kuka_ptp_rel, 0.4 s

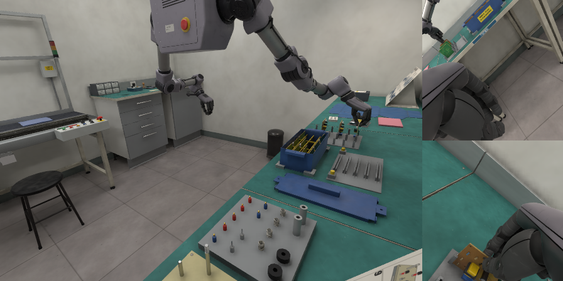R joints 38 16 30 -30 -62 88, 567 -551 82, 0 -5 -100, 9 -99 5, 0, tips 15 41 124, 21 52 125, 5 52 125, -11 40 64, -27 38 58. L joints 8 26 86 68 -96 -95, 408 324 72, 5 -9 -99, 10 99 -9, 8, tips 15 -35 124, 21 -58 125, 5 -58 125, -11 -40 66, -27 -38 59. Torso joints 584. Base. Camera -670 -659 427, 69 62 -36, 65 -76 -6

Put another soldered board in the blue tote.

R: PTP_REL {A1 -0.63, A2 0.09, A3 2.00, A4 0.54, A5 -1.22, A6 -0.77}
R: SET_thumb({thumb_x 1.0, thumb_y 4.5, thumb_z -3.5})
R: SET_index({index_x -1.0, index_y -3.1, index_z -1.7})
R: SET_middle({middle_x 0.0, middle_y -2.5, middle_z -1.9})
R: SET_ring({ring_x -0.1, ring_y 0.1, ring_z -3.1})
R: SET_little({little_x -0.1, little_y 0.0, little_z -1.6})
L: GRIP(8.0)
